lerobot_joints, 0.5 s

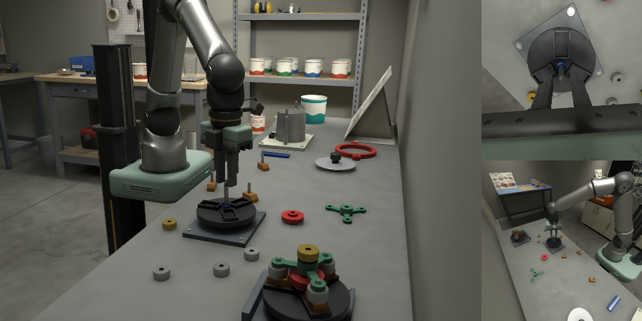R joints 42 22 -4 100 2 58 -112, 396 -358 963, 0 -1 -100, 91 -42 1, 25. Torso joints 449. Base. Camera 697 -1136 1271, -31 90 -30, 94 33 0
{"j1.pos": 41.9, "j2.pos": 21.6, "j3.pos": -4.0, "j4.pos": 99.5, "j5.pos": 1.5, "j6.pos": 58.5, "j7.pos": -111.7, "grip.pos": 23, "t1.pos": 449.3, "forward.pos": 0.0, "left.pos": 0.0, "turn_left.pos": 0.0}

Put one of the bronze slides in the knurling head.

{"j1.pos": 41.1, "j2.pos": 10.7, "j3.pos": -2.0, "j4.pos": 110.6, "j5.pos": 0.5, "j6.pos": 58.5, "j7.pos": -118.1, "grip.pos": 39, "t1.pos": 449.3, "forward.pos": 0.0, "left.pos": -0.1, "turn_left.pos": 0.0}
